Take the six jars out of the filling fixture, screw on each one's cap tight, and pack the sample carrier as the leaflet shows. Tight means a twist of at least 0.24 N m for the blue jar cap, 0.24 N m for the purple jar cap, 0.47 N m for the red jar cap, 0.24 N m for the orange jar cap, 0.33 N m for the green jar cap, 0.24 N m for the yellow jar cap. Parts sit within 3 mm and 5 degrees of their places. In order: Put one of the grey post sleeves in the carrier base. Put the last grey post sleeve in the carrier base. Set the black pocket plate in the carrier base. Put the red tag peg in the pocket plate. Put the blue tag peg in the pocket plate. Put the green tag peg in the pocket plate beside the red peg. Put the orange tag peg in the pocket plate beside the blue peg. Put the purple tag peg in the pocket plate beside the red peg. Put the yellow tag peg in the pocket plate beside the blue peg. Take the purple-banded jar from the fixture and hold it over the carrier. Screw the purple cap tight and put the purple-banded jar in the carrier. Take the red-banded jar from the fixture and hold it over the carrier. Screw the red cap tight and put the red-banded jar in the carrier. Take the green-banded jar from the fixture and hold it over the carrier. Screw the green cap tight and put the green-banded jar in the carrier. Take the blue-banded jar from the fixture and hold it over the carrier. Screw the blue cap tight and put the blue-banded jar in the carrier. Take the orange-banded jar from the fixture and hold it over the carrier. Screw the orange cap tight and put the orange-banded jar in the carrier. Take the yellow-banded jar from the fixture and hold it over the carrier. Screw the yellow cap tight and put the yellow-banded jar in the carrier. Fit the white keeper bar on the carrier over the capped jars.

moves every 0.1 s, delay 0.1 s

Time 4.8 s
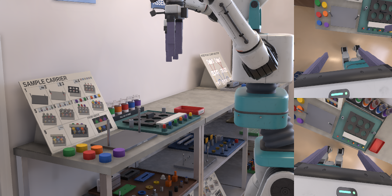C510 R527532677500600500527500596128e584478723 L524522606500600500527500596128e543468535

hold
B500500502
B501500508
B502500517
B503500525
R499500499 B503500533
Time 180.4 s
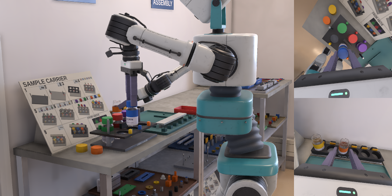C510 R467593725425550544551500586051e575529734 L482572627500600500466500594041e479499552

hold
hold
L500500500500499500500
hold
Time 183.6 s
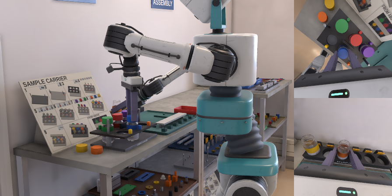C510 R458599731425550544551500586051e568531732 L483587627500600500466500594041e477506553

R500500500500500500460
R500500500500500500490
R500498500500500500490 L499498500
R500485500500500500490 L499488499
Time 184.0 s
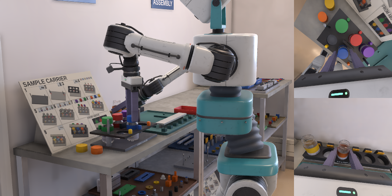C510 R458599731425550544550500586046e568531732 L483587627500600500466500594052e477506553

R502471499 L497479497500499500500e503487495
R514468491 L488479488500494500500
R526472483 L478485478500489500500
R527476470500495500500 L471492472500486500500
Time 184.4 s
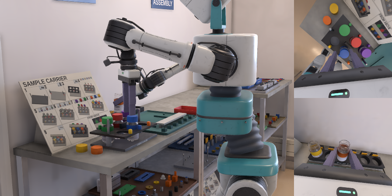C510 R464586727425550543550500586046e576528734 L477579622500600500458500591052e477502547

R521478458501488500500 L469496470500485500500
R512479449501482501500e519494501 L468498469500485500500
R504479444500479501500 L467498468500485500500
R501479443500477500500 L468499469500484500500
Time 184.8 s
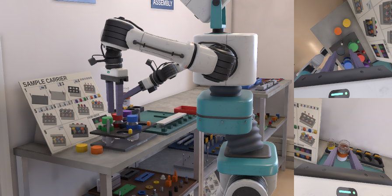C510 R470578710418550528533500595046e583526734 L465577610500600500441500580052e477502538

R501479442500476500500 L470502471499484500500
R501480442500476500500 L474509475499485500500
R502484441500476500500 L480518480500485500500e501506489
R502489439500475500500e491493499 L487529487500485500500
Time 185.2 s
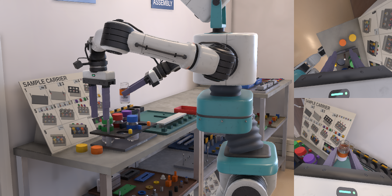C510 R471569681414550495493499600046e585524734 L452581597501600500422500562052e477505527

R504494438499475500500e487491501 L493534494500487501500
R504497440499475500500e481492499 L497534498500491501500
R505500442500476500500e476493498 L499529499
R504500451500480500500e475491497 L500524500500499500500
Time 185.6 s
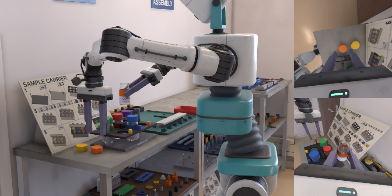C510 R473567655422550463457500591046e576521734 L450595596500600500414500551052e476510527

R503499464500485500500 L500520500
R502500481500491500500 L500512500
L500504500
hold
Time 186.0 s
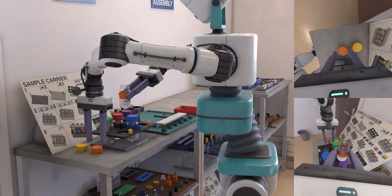C510 R473567645428550452445500583046e571518733 L450601596500600500414500550052e475513528

hold
hold
L500508500
L500515499
L500519499
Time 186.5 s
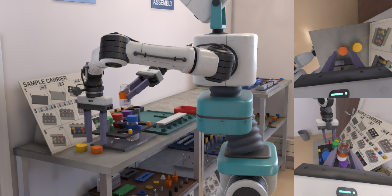C510 R473567645428550452445500583046e571518733 L450602596500600500414500550052e475514528

L500517500
L501510500
L500503500
hold
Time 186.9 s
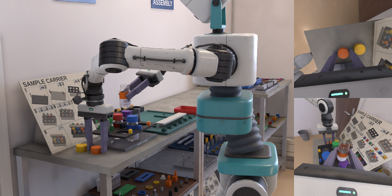C510 R473567645428550452445500583046e571518733 L450609595500600500414500550052e475517528

hold
L500500500500500500460
L500500500500500500460
L500500500500500500460
L500500500500500500460
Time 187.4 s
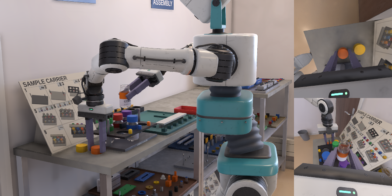C510 R473567645428550452445500583046e571518733 L450609595500600500414500550042e475517528

L500500500500500500490
L500500500500500500490
L500492500500500500490
L500477500
L501463502500499500500
L503453505500496500500e504475501
